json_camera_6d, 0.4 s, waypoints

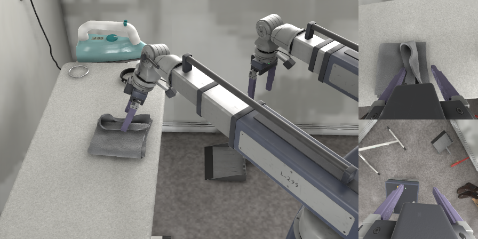R 259 -86 1360, 1 73 68, 73 -47 49, 80. L -155 -4 1249, -39 67 63, 5 -67 74, 70. Camera 1760, -1 -73 -68
{"right": {"position": [0.259, -0.086, 1.360], "rotation": [-0.679, -0.492, 0.545, 0.734, -0.467, 0.493], "gripper": 0.080}, "left": {"position": [-0.155, -0.004, 1.249], "rotation": [-0.918, -0.325, -0.227, 0.051, -0.665, 0.745], "gripper": 0.070}}

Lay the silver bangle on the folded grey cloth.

{"right": {"position": [0.259, -0.086, 1.360], "rotation": [-0.679, -0.492, 0.545, 0.734, -0.467, 0.493], "gripper": 0.080}, "left": {"position": [-0.150, -0.036, 1.268], "rotation": [-0.876, -0.381, -0.297, 0.054, -0.689, 0.723], "gripper": 0.070}}
